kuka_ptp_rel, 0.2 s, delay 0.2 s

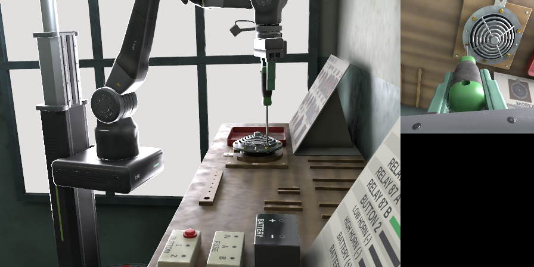R joints 3 34 61 0 85 146, 608 -95 224, 0 0 -100, -51 86 0, 31. Torso joints 424. Base. Camera 893 -1253 378, -38 90 -23, 93 38 -4

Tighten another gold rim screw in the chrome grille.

PTP_REL {A1 -0.14, A2 -0.26, A3 0.32, A4 -0.01, A5 -0.10, A6 -23.84}
GRIP(21.5)
